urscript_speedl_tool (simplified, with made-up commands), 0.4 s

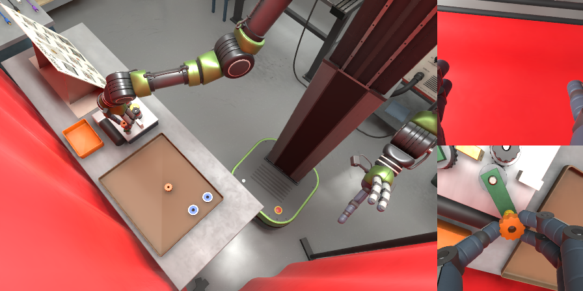R -290 888 506, 7 100 -2, 96 -8 -27, 17, tips 0 -17 145, 12 17 146, -12 17 146. L 383 641 141, -66 -7 -74, -5 100 -5, 126, tips 0 75 145, 12 -74 147, -12 -74 147. Base. Camera 1857, 6 90 43, 100 -7 0

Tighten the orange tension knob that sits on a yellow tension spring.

right: speedl(in_tool([0.003, 0.001, 0.000, 0.00, -0.15, 2.03]), a=5)
right: rq_move(250)
right: set_thumb([0.000, 0.007, -0.003])
right: set_index([0.000, -0.003, -0.001])
right: set_middle([0.000, -0.003, -0.002])
left: speedl(in_tool([0.000, 0.000, 0.000, 0.00, 0.00, 0.00]), a=5)
left: rq_move(0)
left: set_thumb([0.000, 0.000, 0.000])
left: set_index([0.000, 0.000, 0.000])
left: set_middle([0.000, 0.000, 0.000])
set_base([0.000, 0.000, 0.000])
